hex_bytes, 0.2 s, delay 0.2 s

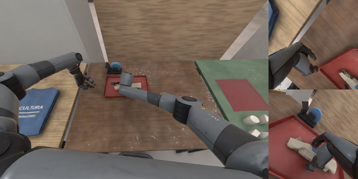R -62 659 504, 0 100 -2, -3 2 100, 73, tips 17 2 123, 28 91 125, 6 92 124, -13 41 67. L -299 603 464, 82 53 -22, 57 -80 18, 10, tips 17 -28 124, 25 -64 125, 6 -44 75, -13 -40 66. Base. Head 6 54. Camera 683, 0 81 58, 100 0 0

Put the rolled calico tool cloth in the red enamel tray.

7C47EA6FF8008008003E18008008008008008008007F0800800800800800800800800800800E4D800800800800800800800800800800800800800800800800800
